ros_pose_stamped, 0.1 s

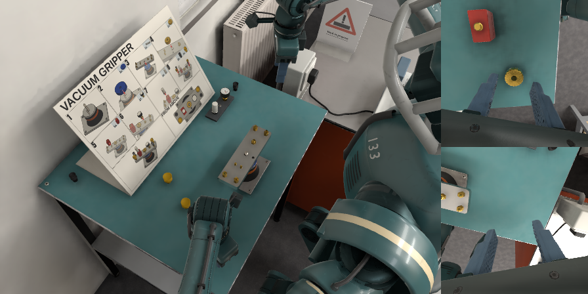R 416 -170 203, 0 0 -100, 57 -82 0, 50. L 300 270 43, -1 0 -100, -98 21 1, 46. Base. Camera 121 498 892, 33 -46 -82, -81 -59 1
right_pose: {position: {x: 0.4159, y: -0.1700, z: 0.2027}, orientation: {x: 0.954, y: 0.301, z: 0.002, w: 0.001}}
right_gripper: {position: 0.0497}
left_pose: {position: {x: 0.2998, y: 0.2704, z: 0.0429}, orientation: {x: 0.629, y: -0.777, z: -0.002, w: 0.001}}
left_gripper: {position: 0.0458}
base: {forward: 0.0000, left: 0.0000, turn_left: 0.000}

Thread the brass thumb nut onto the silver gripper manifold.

right_pose: {position: {x: 0.4159, y: -0.1698, z: 0.2027}, orientation: {x: 0.954, y: 0.300, z: 0.002, w: 0.001}}
left_pose: {position: {x: 0.2998, y: 0.2704, z: 0.0409}, orientation: {x: 0.628, y: -0.778, z: -0.002, w: 0.001}}
